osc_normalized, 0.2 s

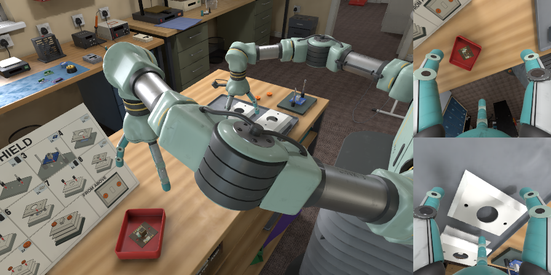R 640 -212 37, 0 0 -100, -12 -99 0, 142, tips 0 -81 147, 69 40 146, -70 40 146. L 579 329 220, 0 0 -100, 0 -100 0, 142, tips 0 82 147, 71 -41 147, -71 -41 147. Base. Camera 208 635 655, 45 -64 -62, -84 -54 -5

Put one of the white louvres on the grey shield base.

[0.003, 0.000, -0.050, 0.000, 0.000, 0.000, -1.00, 0.000, 0.000, 0.000, 0.000, 0.000, 0.000, 0.000, 0.000, 0.000, 0.000, 0.000, 0.000, 0.000, 0.000, 0.000, -1.00, 0.000, 0.000, 0.000, 0.000, 0.000, 0.000, 0.000, 0.000, 0.000, 0.000, 0.000, 0.000]
